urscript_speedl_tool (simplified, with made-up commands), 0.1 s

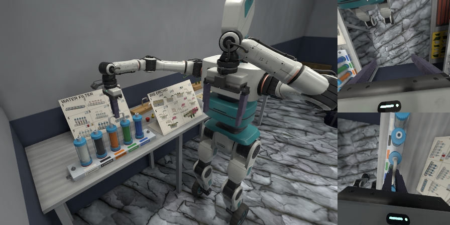R -302 476 853, 0 100 0, -67 0 74, 11. L 186 330 575, 0 100 0, 66 0 -75, 128. Base. Camera 1516, -1 48 88, 100 2 0

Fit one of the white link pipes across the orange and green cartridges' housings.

right: speedl(in_tool([0.002, 0.001, 0.038, 0.00, 0.00, 0.00]), a=5)
right: rq_move(240)
left: speedl(in_tool([0.000, 0.000, 0.000, 0.00, 0.00, 0.00]), a=5)
left: rq_move(0)
set_base([0.000, 0.000, 0.00])
